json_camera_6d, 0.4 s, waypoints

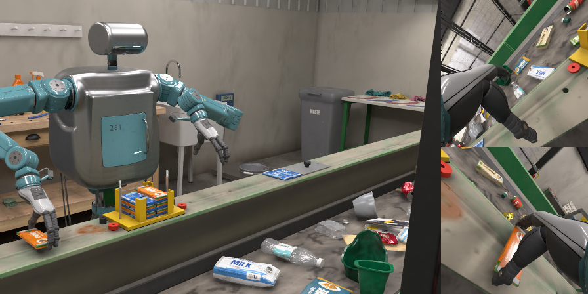R -485 245 1338, -9 98 16, 71 17 -68, 96, tips 15 -22 117, 21 109 122, 4 108 124. L -40 39 1752, 4 96 28, -71 -17 68, 96, tips 15 26 115, 21 -120 115, 4 -120 117. Base. Camera 593, 3 -97 -23
{"right": {"position": [-0.485, 0.245, 1.338], "rotation": [0.698, -0.056, 0.714, 0.711, 0.173, -0.681], "gripper": 0.096, "thumb": [0.015, -0.022, 0.117], "index": [0.021, 0.109, 0.122], "middle": [0.004, 0.108, 0.124]}, "left": {"position": [-0.040, 0.039, 1.752], "rotation": [-0.704, 0.227, -0.673, -0.709, -0.171, 0.684], "gripper": 0.096, "thumb": [0.015, 0.026, 0.115], "index": [0.021, -0.120, 0.115], "middle": [0.004, -0.120, 0.117]}, "base": [0.000, 0.000, 0.000]}

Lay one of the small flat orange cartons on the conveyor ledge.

{"right": {"position": [-0.495, 0.263, 1.334], "rotation": [0.697, -0.053, 0.715, 0.712, 0.173, -0.681], "gripper": 0.096, "thumb": [0.015, -0.019, 0.118], "index": [0.021, 0.105, 0.123], "middle": [0.004, 0.103, 0.125]}, "left": {"position": [-0.051, 0.037, 1.741], "rotation": [-0.705, 0.224, -0.673, -0.708, -0.172, 0.685], "gripper": 0.096, "thumb": [0.015, 0.026, 0.114], "index": [0.021, -0.119, 0.116], "middle": [0.004, -0.120, 0.117]}, "base": [0.000, 0.000, 0.000]}
